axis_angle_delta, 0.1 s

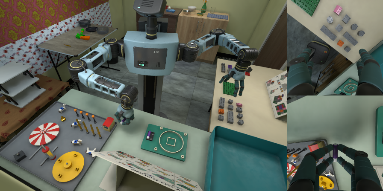R 420 -115 883, -6 -22 -97, 42 88 -22, 8, tips 19 -11 131, 19 13 131, -19 12 131, -19 -12 130. L 169 505 977, 0 -1 -100, 92 39 0, 112, tips 19 66 131, 19 -66 131, -19 -66 131, -19 66 131. Base. Camera 932 52 1575, -72 -8 -69, -11 99 1

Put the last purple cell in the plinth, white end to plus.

right position: 2.0 8.9 -1.0; rotation: -0.06 0.15 0.99 9.9; gripper: 0.0; thumb: 0.0 0.8 -0.3; index: 0.0 -1.3 -0.5; middle: 0.0 -1.2 -0.5; ring: 0.0 1.1 -0.5
left position: 0.0 0.1 0.0; rotation: -0.98 -0.17 0.08 0.1; thumb: 0.0 0.0 0.0; ring: 0.0 0.0 0.0
base: 0.0 0.0 0.0
